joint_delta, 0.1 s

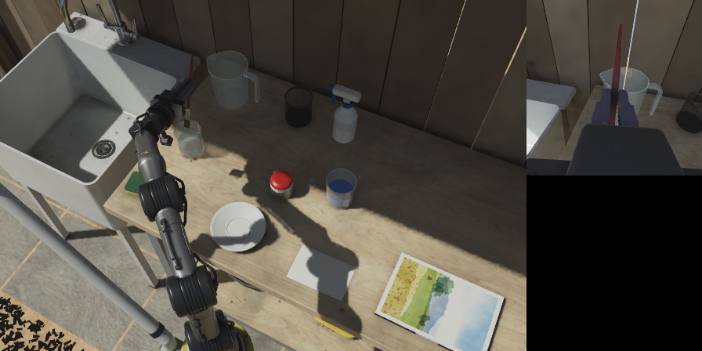R joints -49 9 46 63 -102 40 118, 535 385 224, 96 14 -26, 14 -99 0, 8. Camera -235 -322 1293, 47 30 -83, 48 -88 -5

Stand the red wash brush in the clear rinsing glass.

R499501507499493502509498
